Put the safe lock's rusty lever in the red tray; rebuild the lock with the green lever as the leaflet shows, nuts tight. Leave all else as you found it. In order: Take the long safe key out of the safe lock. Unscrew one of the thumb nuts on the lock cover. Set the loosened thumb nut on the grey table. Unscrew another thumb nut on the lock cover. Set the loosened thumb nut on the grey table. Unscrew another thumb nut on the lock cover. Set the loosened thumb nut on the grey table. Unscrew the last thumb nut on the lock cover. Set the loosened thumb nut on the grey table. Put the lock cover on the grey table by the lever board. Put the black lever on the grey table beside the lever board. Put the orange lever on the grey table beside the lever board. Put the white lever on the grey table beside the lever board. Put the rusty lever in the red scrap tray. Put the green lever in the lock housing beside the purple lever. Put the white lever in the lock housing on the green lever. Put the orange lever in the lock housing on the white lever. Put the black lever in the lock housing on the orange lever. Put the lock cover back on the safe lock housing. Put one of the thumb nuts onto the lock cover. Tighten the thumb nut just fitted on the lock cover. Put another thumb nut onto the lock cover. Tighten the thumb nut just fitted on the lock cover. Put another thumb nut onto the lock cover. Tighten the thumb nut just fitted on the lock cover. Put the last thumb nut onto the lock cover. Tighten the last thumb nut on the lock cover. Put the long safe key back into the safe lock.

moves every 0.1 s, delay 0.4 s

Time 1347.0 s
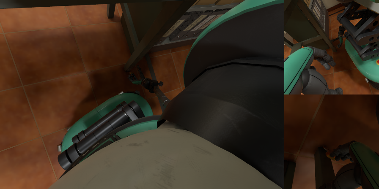C570 R560704305474538589478587456080t515499626i521596626m504592625r487601622l472600604e569588237 L430566218510598485418499442049t515485624i524421625m507421625r490460566l479461559e420498135 E460562

R498502499t502526493i500484498m500491499r500495500l499499500
R498502499500500499500t499484500i500501499m500497501r500487500l500493502
R499502498t498468503i500513499m500506501r500494500l500496502
R500501499500500499500t498468502i500516500m500510501r500502500l500500501
Rm500508500
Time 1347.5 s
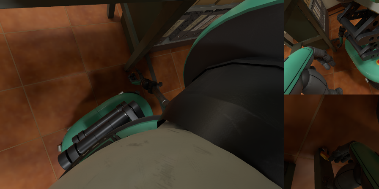C570 R559705305474538589479587456023t517539621i521573626m504581624r488593622l473593608e568588238 L430566218510598485418499442049t515485624i524421625m507421625r490460566l479461559e420498135 E460562

Rl500503499
hold
hold
hold
R502499499499498499500e508498500
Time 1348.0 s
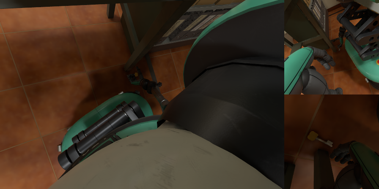C570 R559706304475539589480588456070t515504624i521590626m504590625r488591622l473590609e567589238 L430566218510598485418499442049t515485624i524421625m507421625r490460566l479461559e420498135 E460562

R503498498498497498500e514496499
R504497497497495497500
R504497497497495496500
R504497497497495496500
R504496497497494497500e523493506
